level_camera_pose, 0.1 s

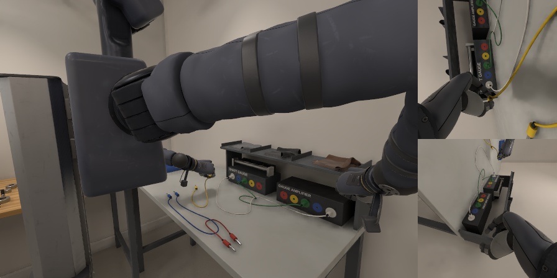R 420 263 515, 68 62 41, -51 0 86, 12, tips 14 28 124, 15 66 125, 7 43 74, -10 40 66, -22 39 60. L -5 354 1001, 16 62 77, -99 9 14, 1, tips 15 -36 124, 16 -59 125, 6 -45 63, -10 -42 56, -22 -42 51. Base. Camera 432, 0 15 99, 100 2 0
R605566379568562541449500586012t500500500i500500500m500500500r500500500l500500500 L499589500516562577401509514001t500500500i500500500m500500500r500500500l500500500 B500500500

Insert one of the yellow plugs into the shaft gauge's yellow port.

Rm500501500r500500499 L503587499526561575403512523000t503484494i502516494l501500500
